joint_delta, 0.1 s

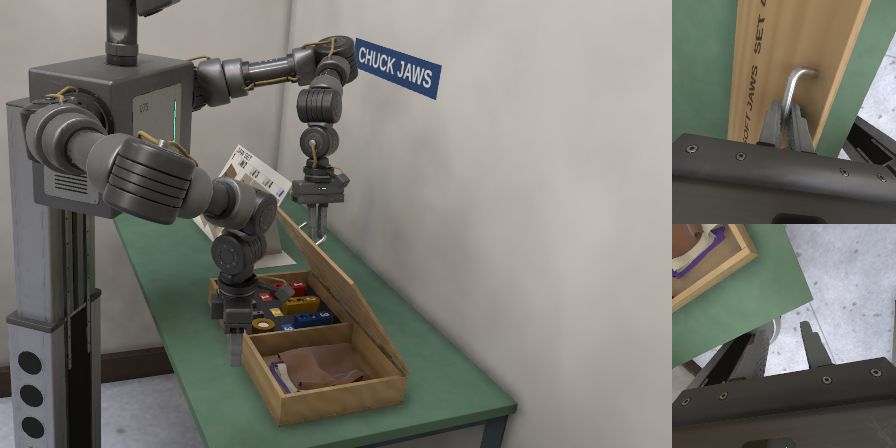R joints 98 42 -118 122 -65 -6 -36, 431 -272 202, 1 5 -100, 40 -92 -4, 40. L joints 109 22 -110 119 -63 2 -46, 471 119 302, 11 -13 -99, -79 -61 -1, 10. Torso joints 923. Base. Camera 780 -1303 880, -17 92 -35, 97 23 12

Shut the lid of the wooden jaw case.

R499501500497501501497500 L492480500508497484529498 B500500500
